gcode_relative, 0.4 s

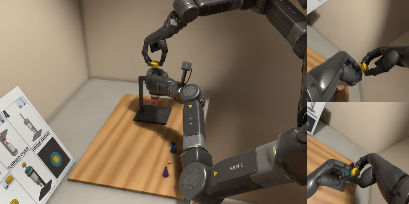R 587 -197 242, -1 0 -100, 100 9 -1, 24, tips 14 26 124, 24 66 125, 6 64 125, -10 43 56, -22 42 51. L 585 -189 212, 47 -89 0, -89 -47 0, 0, tips 15 -37 124, 17 -54 126, 6 -45 63, -10 -43 56, -22 -41 51. Base. Camera 154 815 700, 35 -80 -49, -92 -40 -1

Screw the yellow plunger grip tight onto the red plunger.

T1 G91 G1 X-0.3 Y0.5 Z-0.4 A0.0 B0.4 C-16.5 S9.0
T2 G91 G1 X0.0 Y0.0 Z0.0 A0.0 B0.0 C0.0 S0.4
